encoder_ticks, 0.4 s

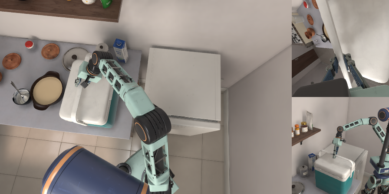R joints -55 36 32 80 22 57 22, 16 625 321, -54 31 -78, 56 -57 -61, 15. Torso joints 430. Camera 100 167 1157, 17 22 -96, 78 -62 0
1427,2452,2417,2963,2295,2694,2294,15,430

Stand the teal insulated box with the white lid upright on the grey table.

1430,2451,2415,2975,2293,2687,2289,56,430
